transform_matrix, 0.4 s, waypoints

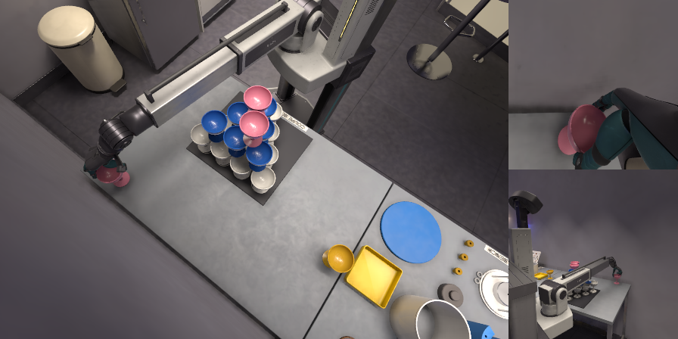R 931 166 107, 0 0 -100, 95 -30 0, 82, tips 15 0 122, 24 98 121, 6 96 123, -8 30 75, -17 31 66. Base. Camera 700 667 981, -22 -27 -94, -85 52 5
matrix: 0.303 0.953 -0.003 0.931 0.953 -0.303 -0.001 0.166 -0.002 -0.002 -1.000 0.107; gripper: 0.082; thumb: 0.015 0.000 0.122; index: 0.024 0.098 0.121; middle: 0.006 0.096 0.123; ring: -0.008 0.030 0.075; little: -0.017 0.031 0.066
base: 0.000 0.000 0.000

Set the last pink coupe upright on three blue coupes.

matrix: 0.089 0.996 0.003 0.892 0.996 -0.089 0.002 0.178 0.002 0.003 -1.000 0.177; gripper: 0.068; thumb: 0.015 0.009 0.123; index: 0.023 0.094 0.122; middle: 0.006 0.092 0.123; ring: -0.008 0.029 0.069; little: -0.016 0.030 0.060
